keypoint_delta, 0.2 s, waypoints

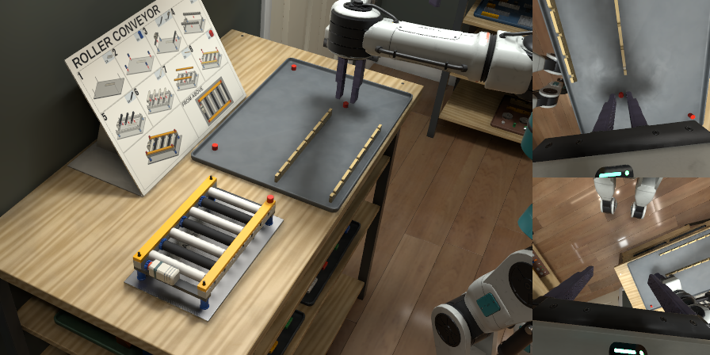R 446 629 1385, 0 100 0, -86 0 -51, 128. L 227 874 1350, 0 100 0, -89 0 46, 25. Base. Camera 1732, 3 64 76, 100 -4 0

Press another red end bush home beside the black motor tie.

L500515499500501500500501500 B500500500
